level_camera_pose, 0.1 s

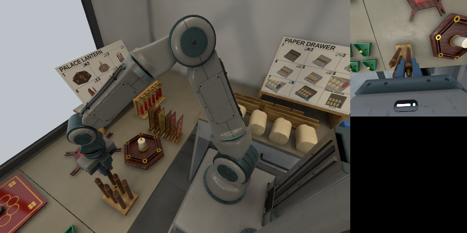R -242 553 289, 0 100 0, 49 0 87, 17. Base. Camera 1525, 1 70 72, 100 -1 0
R439638322500600500549500587017 B500500500

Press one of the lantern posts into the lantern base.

R440633328500600500549500587000
